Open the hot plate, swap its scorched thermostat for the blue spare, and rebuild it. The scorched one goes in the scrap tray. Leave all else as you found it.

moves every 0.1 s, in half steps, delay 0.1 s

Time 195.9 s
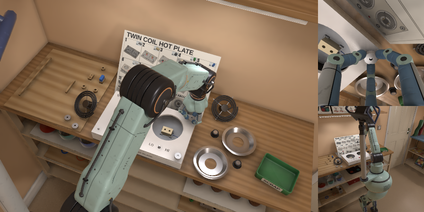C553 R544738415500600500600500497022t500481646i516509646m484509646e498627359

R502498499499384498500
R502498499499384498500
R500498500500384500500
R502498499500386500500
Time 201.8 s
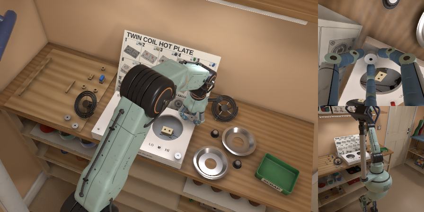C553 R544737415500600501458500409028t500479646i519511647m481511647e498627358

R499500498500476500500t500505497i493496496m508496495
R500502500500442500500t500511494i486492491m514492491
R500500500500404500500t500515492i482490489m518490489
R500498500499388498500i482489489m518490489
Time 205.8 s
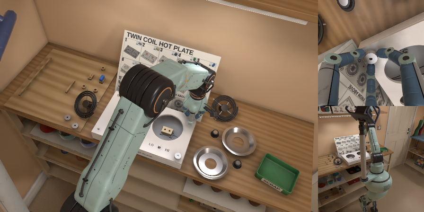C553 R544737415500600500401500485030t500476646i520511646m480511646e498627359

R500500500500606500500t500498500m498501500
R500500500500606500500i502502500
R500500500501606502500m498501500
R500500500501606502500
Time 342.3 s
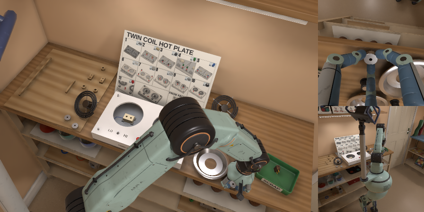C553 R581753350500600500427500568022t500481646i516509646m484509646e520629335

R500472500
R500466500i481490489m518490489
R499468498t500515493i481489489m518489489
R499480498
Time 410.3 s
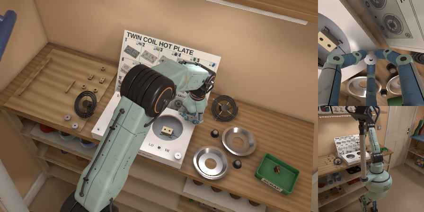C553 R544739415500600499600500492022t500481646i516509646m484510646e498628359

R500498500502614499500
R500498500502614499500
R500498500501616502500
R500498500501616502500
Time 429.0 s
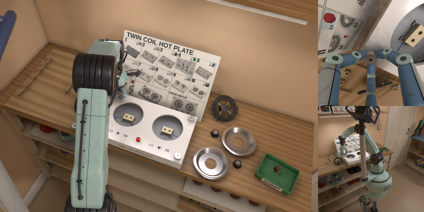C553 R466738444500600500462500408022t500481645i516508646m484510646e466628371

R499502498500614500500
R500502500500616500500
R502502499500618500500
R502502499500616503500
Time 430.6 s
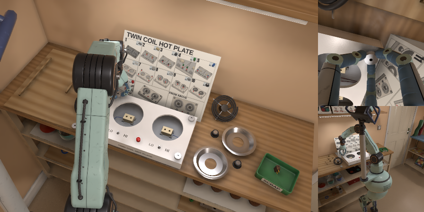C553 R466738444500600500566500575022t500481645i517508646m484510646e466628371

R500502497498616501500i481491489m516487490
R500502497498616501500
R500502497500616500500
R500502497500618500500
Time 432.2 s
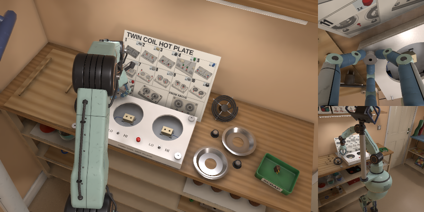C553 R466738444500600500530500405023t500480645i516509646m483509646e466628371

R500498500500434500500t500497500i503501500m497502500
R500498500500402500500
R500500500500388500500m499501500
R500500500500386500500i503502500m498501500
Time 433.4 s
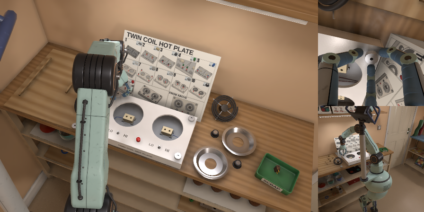C553 R466738444499600500550500587036t500474646i523513647m478513647e466628371

R500500500502386499500
R500500500502386499500
R500500500499386498500
R500500500499386498500
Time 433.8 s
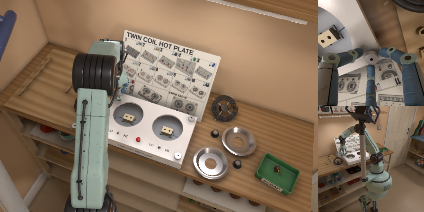C553 R466738444500600500467500594037t500474646i523513647m477513647e466628371

R500500500500384500500
R500500500500386500500
R500500500502386499500
R500500500502386499500
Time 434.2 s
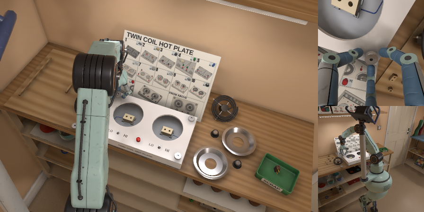C553 R466738444500600500407500536037t500474646i523513647m477513647e466628371

R500500500500386500500
R500500500500386500500
R500500500502386499500
R500500500502386499500
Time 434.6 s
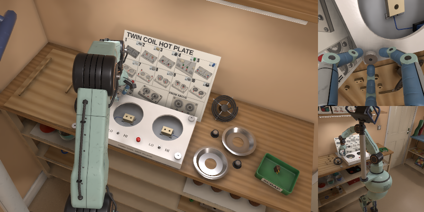C553 R466738444499600500413499451037t500474646i523513647m477513647e466628371

R500500500500388500500
R500500500500394500500
R500500500502434499500
R500500500502476499500
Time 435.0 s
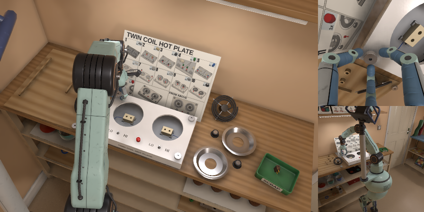C553 R466738444499600500473500404037t500474646i523513647m477513647e466628371

hold
hold
R498500501498504501500t500505500i495497500m505497500
R498500501497508500500t500511500i489494500m511494500
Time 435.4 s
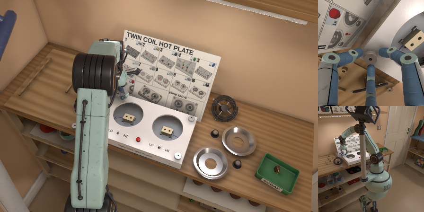C553 R466738444500600500477500403037t500474646i523513647m477513647e466628371

R500500500499514498500t500511500
R499500498500524500500t500502500i496498499m503498499
R499500498500558500500t500506496i490495494m509495494
R500502500500596500500t500513492i483491488m516490489
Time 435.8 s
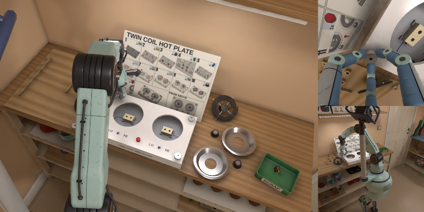C553 R466737444500600500461500408024t500480647i518509648m483510647e466628371

R500500500500612500500t500516491i480490487m519489488
R500498500500614500500m518489489
R500498500500616500500t500514493i482490489
R499498498500616500500
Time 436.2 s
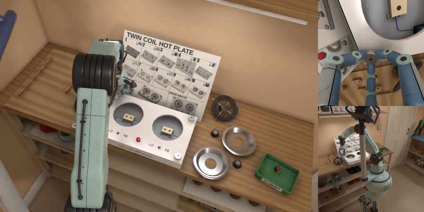C553 R466738444500600500406500467022t500481645i516509646m484509646e466628371

R499498498500616500500
R500498500498616501500
R500498500498616501500
R500498497500616500500
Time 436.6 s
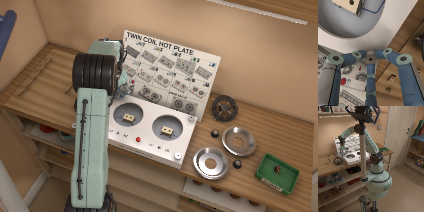C553 R466738444500600499414500552022t500481646i516509646m484509646e466628371

R500498497500616500500
R499498498500614500500
R499498498500614500500
R499498498500616500500
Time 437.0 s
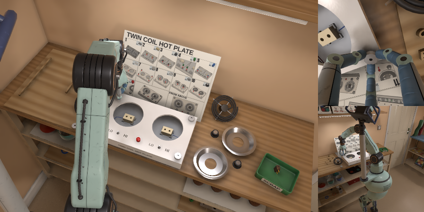C553 R466738444500600499485501599022t500481645i516509646m484510646e466628371

R499498498500616500500
R499498498500616500500m517488489
R499498498500616500500
R499498498501614502500
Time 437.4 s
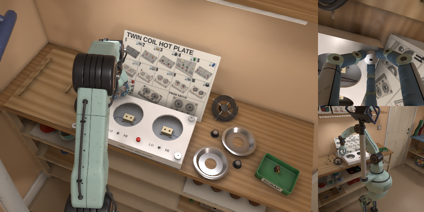C553 R466738444500600499567500574022t500481645i516509646m484510646e466628371

R499498498501614502500
R499498498500616500500
R499498498500616500500
R499498498500616500500
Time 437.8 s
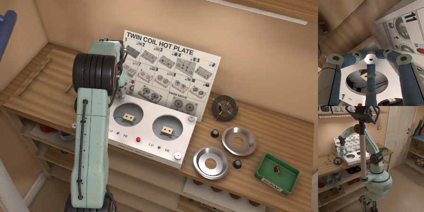C553 R466738444500600499600500497022t500481645i517509646m484509646e466628371

R500498500500616500500
R500498500500616500500
R499498498500616500500
R500498500500608500500i481491489m516488490
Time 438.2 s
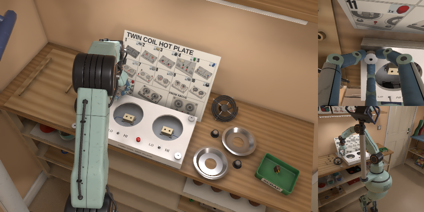C553 R466738444500600500561500421022t500481646i517509646m484509646e466628371

R500498500500566500500
R500496500500522500500
R500498500500504500500
hold
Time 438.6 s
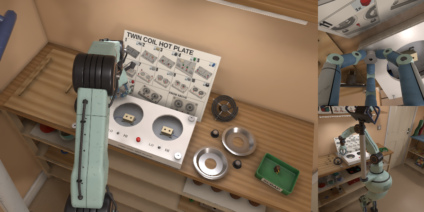C553 R466738444500600499525499403022t500481646i516509646m484509646e466628371

Rt500511495i486493493m513491493
R500498500500494500500t500504499i495497498m504497498
R500498500500490500500t500499500i501500500m499501500
R500498500500482500500t500497500i503501500m498502500
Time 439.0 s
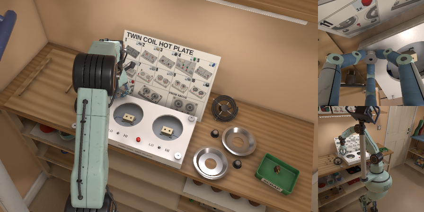C553 R466738444500600500528500404023t500480646i517510646m483509646e466628371

R500498500500466500500t500496500i504502500m497502500
R500500500500434500500
R500500500500404500500t500498500i503502500m497502500
R500500500500390500500t500498500
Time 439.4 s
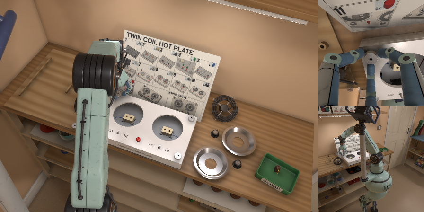C553 R466738444500600499561500421031t500476646i520511646m480511646e466628371

R500500500500386500500i502501500m498502500
R499500498500384500500t500498500
R500500500500384500500
R500500500500386500500i501501500
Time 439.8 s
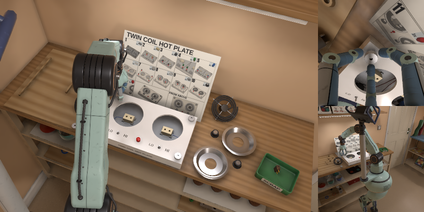C553 R466738444500600499600500495036t500474646i522513646m478513646e466628371

R500500500500386500500m499500500
R500500500500386500500
R500500500500384500500
R500500500500386500500
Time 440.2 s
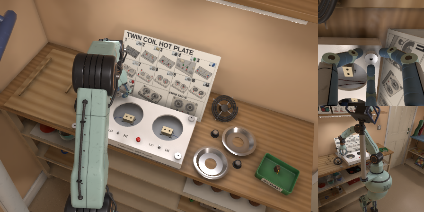C553 R466738444500600500568500573037t500474646i523513646m477513646e466628371

R500500500500386500500
R500500500500386500500
R500500500500386500500
R500500500500386500500
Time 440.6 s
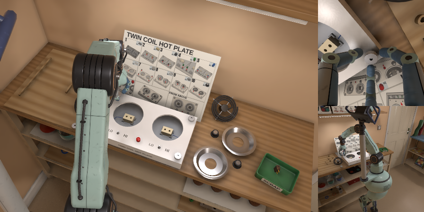C553 R466738444500600500488500599037t500474646i523513646m477513646e466628371

R500500500500386500500
R500500500500386500500
R500500500500386500500
R500500500500386500500
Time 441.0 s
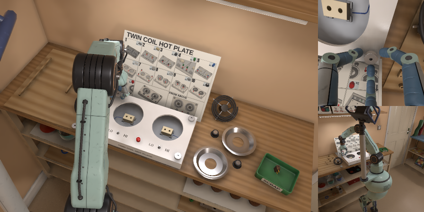C553 R466738444500600500417500555037t500474646i523513646m477513646e466628371

R500500500500386500500
R500500500502384499500
R500500500502384499500
R500500500500386500500
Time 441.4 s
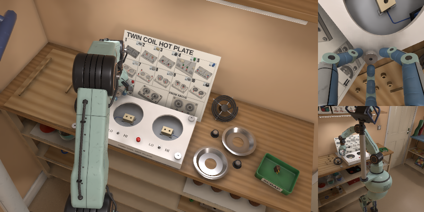C553 R466738444500600500404500472037t500474646i523513646m477513646e466628371

R500500500500384500500
R500500500500386500500
R500500500500394500500
R500500500500436500500
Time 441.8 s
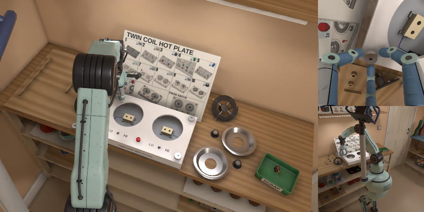C553 R466738444500600499459499409037t500474646i523513646m477513646e466628371

R500500500502476499500
hold
hold
R500500500500504500500t500505500i496497500m505498500
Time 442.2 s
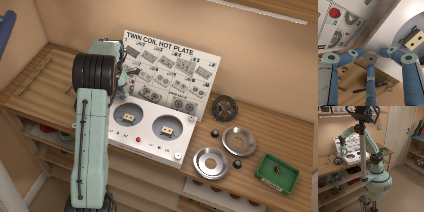C553 R466738444500600500478500403037t500474646i523513646m477513646e466628371

R500500500500508500500t500511500i490494500m510495500
R500500500501514502500m510495500
R500500500501524502500t500503501i498499500m502499500
R500500500500558500500t500503497i495497496m504497496
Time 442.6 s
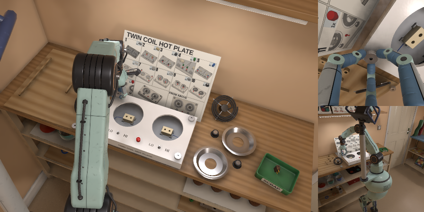C553 R466738444500600500469500405024t500480647i518510647m483510647e466628371

R500502500498596501500t500509494i487493492m512492492
R500500500498612501500t500515491i481490488m518488488
R500498500500616500500t500514493i482491490m516489490
R500498500500616500500
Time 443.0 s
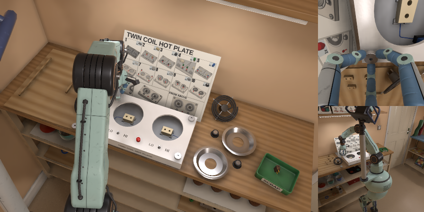C553 R466738444500600500415500448022t500481645i517509645m484510645e466628371

R500498500500614500500
R500498500498616501500
R500498500498616501500
R500498500500616500500
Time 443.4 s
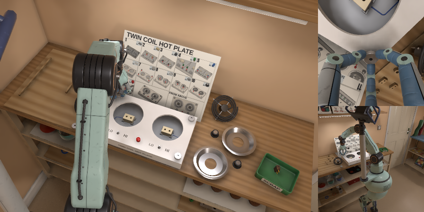C553 R466738444500600500405500532022t500481645i516509645m484509645e466628371

R499498498500616500500
R499498498500616500500
R500498500500616500500
R500498500501616502500
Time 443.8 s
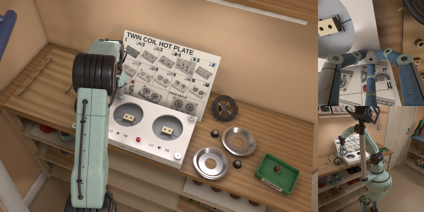C553 R466738444500600500464500593022t500481645i516509645m484509645e466628371

R500498500501616502500
R500498500500616503500
R499498498498616501500
R499498498500616500500
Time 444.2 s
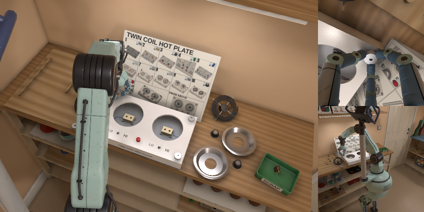C553 R466738444499600500548500587022t500481645i516509645m484509645e466628371

R499498498500616500500
R500498500500614500500
R500498500500616500500
R499498498500616500500
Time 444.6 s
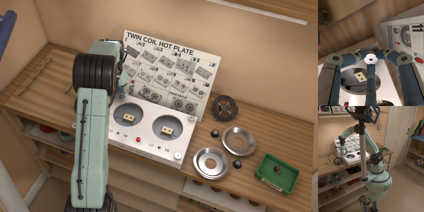C553 R466738444500600500598500519022t500481645i516509645m484509645e466628371

R500498500501616502500
R500498500501614502500
R500498500500614500500
R500498500500616500500
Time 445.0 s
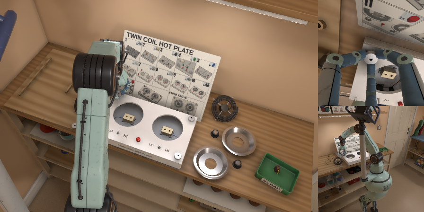C553 R466738444500600500577500436022t500481645i516509645m484509645e466628371

R500498500500608500500
R500498500500566500500
R500498500500524500500
hold
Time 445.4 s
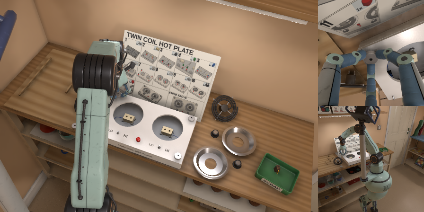C553 R466738444500600500525500403022t500481645i516509645m484509645e466628371

hold
Ri484490491m515489491
hold
R500496500
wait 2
R500496500500496500500t500510495i488493493m512492493
R500496500500490500500t500504498i496497498m504497498
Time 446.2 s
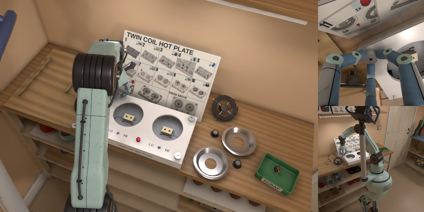C553 R466738444500600500525500403022t500481645i516509645m484509645e466628371

R500496500500480500500t500499500i501500500m499501500
R500496500500466500500t500497500i503501500m498502500
R500498500500434500500t500496500i503501500m497502500
R500500500500404500500
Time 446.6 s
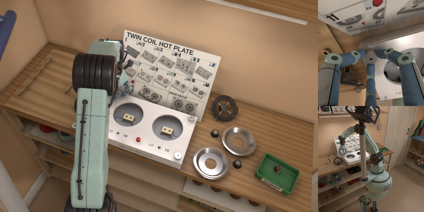C553 R466737444500600500546500411027t500479645i519510646m481510646e466628371

R500502500500390500500t500499500m499501500
R500502500500386500500t500499500i502501500m498501500
R500500500500386500500t500498501i502502501m498501501
R500500500500386500500i503502501m498501501
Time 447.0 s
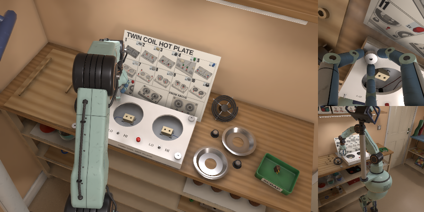C553 R466738445500600500597500474032t500476645i520511646m479512646e466628371

R500500500502386499500t500498501m498501501
R500500500502386499500
R499500498500386500500m499501500
R500500500500384500500
